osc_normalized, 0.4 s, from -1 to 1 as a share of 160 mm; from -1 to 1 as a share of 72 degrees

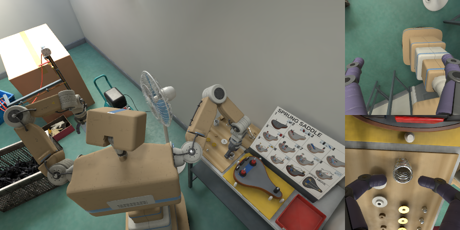R 157 -560 59, 0 0 -100, -55 84 0, 47, tips 0 -32 131, 0 31 131. L 331 238 264, 0 0 -100, 0 -100 0, 126, tips 0 75 146, 0 -74 147. Base. Camera -414 -197 1203, 63 -3 -77, -13 -99 -7

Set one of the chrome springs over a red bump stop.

[-0.008, -0.001, -0.113, 0.000, 0.000, 0.000, 0.26, 0.000, 0.000, 0.000, 0.000, 0.000, 0.000, 0.000, 0.000, 0.000, 0.000, 0.000, 0.000, -1.00, 0.000, 0.000, 0.000, 0.000, 0.000, 0.000, 0.000, 0.000, 0.000]
